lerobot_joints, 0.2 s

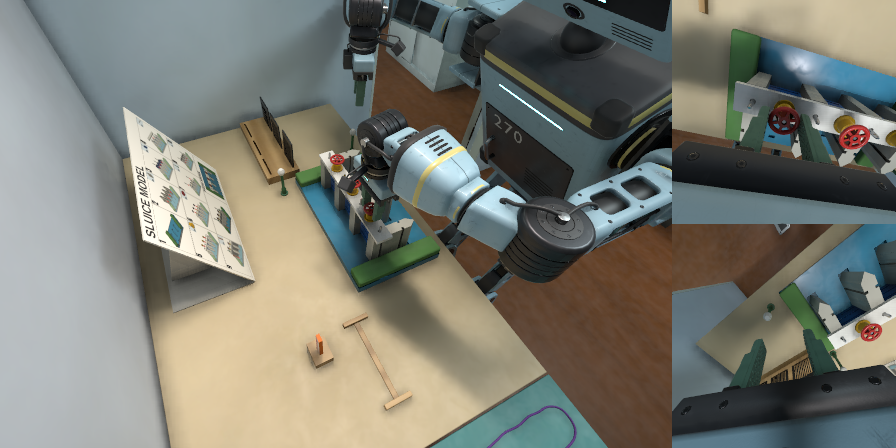R joints 116 75 -72 130 -78 104 81, 362 -334 236, 1 0 -100, 41 91 0, 48. L joints 115 6 -88 85 90 -92 -100, 483 -38 153, 0 0 -100, 2 -100 0, 37. Torso joints 419. Base. Camera 789 382 757, -28 -54 -79, -90 44 1
{"right_j1.pos": 115.8, "right_j2.pos": 75.0, "right_j3.pos": -71.6, "right_j4.pos": 130.4, "right_j5.pos": -78.1, "right_j6.pos": 103.9, "right_j7.pos": 81.0, "right_grip.pos": 44, "left_j1.pos": 115.3, "left_j2.pos": 6.1, "left_j3.pos": -88.5, "left_j4.pos": 84.9, "left_j5.pos": 89.9, "left_j6.pos": -91.6, "left_j7.pos": -99.9, "left_grip.pos": 34, "t1.pos": 419.2, "forward.pos": 0.0, "left.pos": 0.0, "turn_left.pos": 0.0}

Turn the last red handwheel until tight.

{"right_j1.pos": 115.8, "right_j2.pos": 75.0, "right_j3.pos": -71.5, "right_j4.pos": 130.4, "right_j5.pos": -78.0, "right_j6.pos": 104.0, "right_j7.pos": 81.0, "right_grip.pos": 44, "left_j1.pos": 114.9, "left_j2.pos": 6.1, "left_j3.pos": -87.9, "left_j4.pos": 84.9, "left_j5.pos": 89.4, "left_j6.pos": -92.1, "left_j7.pos": -120.2, "left_grip.pos": 31, "t1.pos": 419.1, "forward.pos": 0.1, "left.pos": 0.0, "turn_left.pos": 0.0}
